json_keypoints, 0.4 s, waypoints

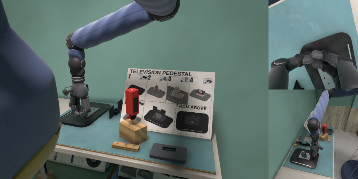R 755 52 875, 1 2 -100, 59 80 2, 0, tips 0 -11 159, 15 5 159, -15 8 161. Base. Camera -116 -339 1290, 95 13 -29, 13 -99 -1
{"arm": {"points": [754.5, 48.7, 994.7, 749.5, 43.5, 874.5, 761.4, 59.5, 875.0], "thumb": [0.0, -11.2, 158.6], "index": [15.2, 4.6, 159.3], "middle": [-15.2, 8.5, 161.3]}, "base": [0.0, 0.0, 0.000]}

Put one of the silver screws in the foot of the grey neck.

{"arm": {"points": [817.0, 89.9, 993.9, 813.1, 84.5, 873.7, 824.8, 100.7, 874.3], "thumb": [0.0, -8.8, 157.3], "index": [15.2, 4.7, 159.3], "middle": [-15.2, 3.5, 158.4]}}
